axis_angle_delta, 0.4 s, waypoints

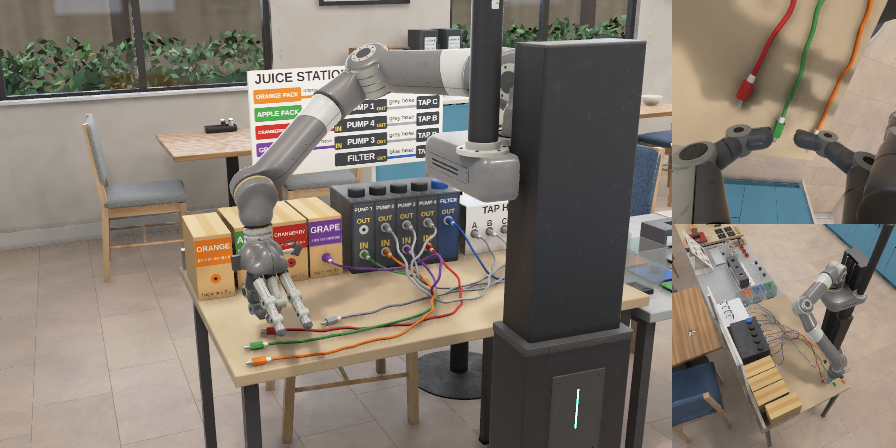R 248 494 864, -13 -2 -99, -95 -27 13, 23, tips 0 -25 157, 30 124 158, 0 21 159, -30 124 158. Base. Camera -1181 764 1508, 92 -28 -29, -30 -96 -2

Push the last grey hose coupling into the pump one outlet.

position: 2.6 -6.4 4.8; rotation: 0.44 -0.14 0.89 6.9; gripper: 2.2; thumb: 0.0 0.1 0.1; index: 0.0 0.1 -0.1; middle: 0.0 0.1 0.2; ring: 0.0 0.1 -0.1
base: 0.0 0.0 0.0
